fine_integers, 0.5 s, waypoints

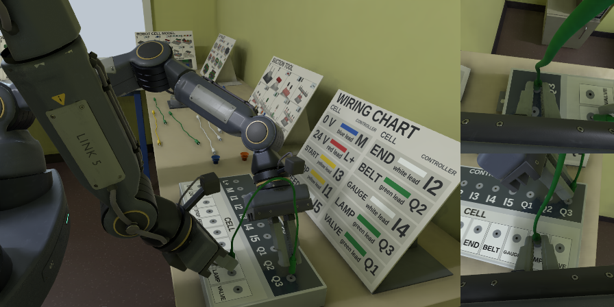R 472 -154 860, 63 20 -75, 31 -95 0, 11. L 578 -176 860, 2 -65 -76, -100 -5 1, 11. Base. Camera 371 -585 1267, 22 88 -42, 97 -24 0
47165,-15359,86025,-28050,-4519,-10622,1064,57833,-17560,85979,18618,-17690,6732,1065,0,0,0

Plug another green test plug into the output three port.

47142,-15305,85239,-28050,-4519,-10619,36,57775,-17690,85248,18616,-17689,6734,36,0,-5,0
